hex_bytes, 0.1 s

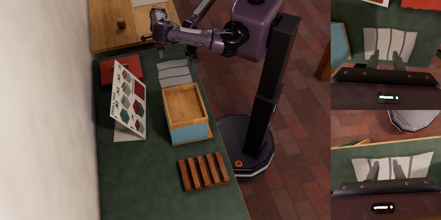R 49 1421 1443, 1 100 0, 17 0 -99, 35. L -144 1263 1372, 1 100 -1, -17 1 99, 35. Base. Camera 1519, -7 80 60, 100 9 0

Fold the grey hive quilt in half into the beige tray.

78882F83A800800800AF4819850923800800800AF2800800800
